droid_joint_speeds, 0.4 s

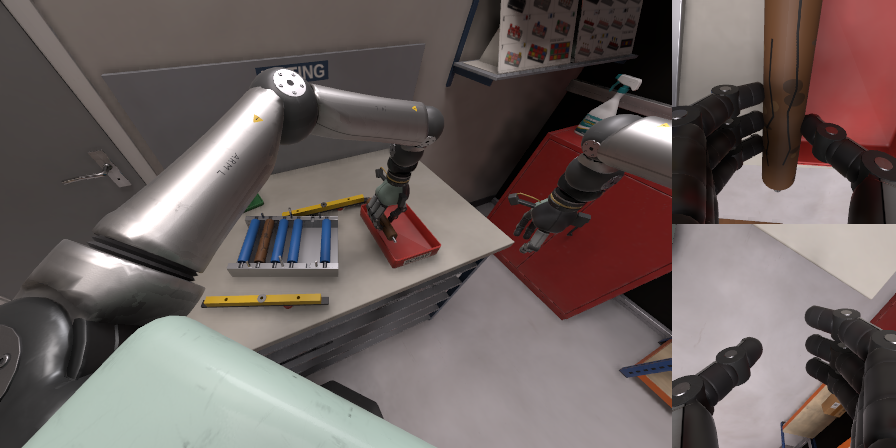R joints 107 27 -123 63 -74 19 137, 678 -307 988, 6 -7 -100, 98 -19 8, 32, tips 0 -26 145, 23 24 146, 0 24 146, -23 24 147. L joints 106 4 -121 64 -74 28 -82, 623 76 971, -5 5 -100, 63 -77 -8, 24, tips 0 21 144, 23 -22 146, 0 -21 146, -23 -21 146. Torso joints 754. Base. Head 23 48. Camera 130 30 1479, 61 26 -75, 39 -92 0

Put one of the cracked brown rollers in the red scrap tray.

[0.00, 0.00, 0.00, 0.00, 0.00, 0.00, 0.01, 0.74, 0.000, 0.000, 0.000, 0.000, 0.000, 0.000, 0.000, 0.000, 0.000, 0.000, 0.000, 0.000, -0.26, -0.57, -0.30, -0.94, 0.01, 0.35, -0.15, 0.92, 0.000, 0.000, 0.000, 0.000, 0.000, 0.000, 0.000, 0.000, 0.000, 0.000, 0.000, 0.000, 0.000, 0.000, 0.000, 0.000, 0.00, 0.00]
